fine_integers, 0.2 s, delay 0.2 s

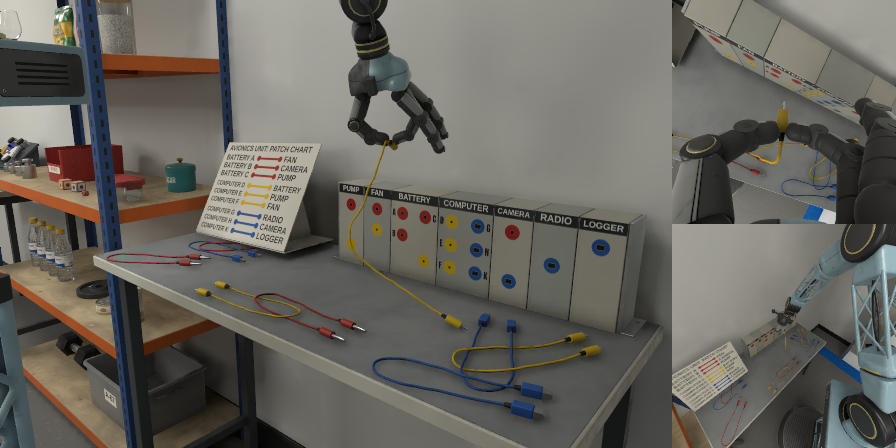R 568 -484 319, 35 -13 -93, -3 -99 13, 6, tips 0 -17 159, 30 94 176, 0 12 161, -30 94 177. Base. Camera -469 -713 412, 92 31 -24, 32 -95 -1
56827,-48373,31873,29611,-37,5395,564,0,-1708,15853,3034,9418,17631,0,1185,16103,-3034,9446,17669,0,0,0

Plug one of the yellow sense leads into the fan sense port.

60197,-44213,23220,28507,-2835,7439,0,0,364,14433,3034,9382,17577,0,-2029,13591,-3034,9363,17666,-25,-1,1
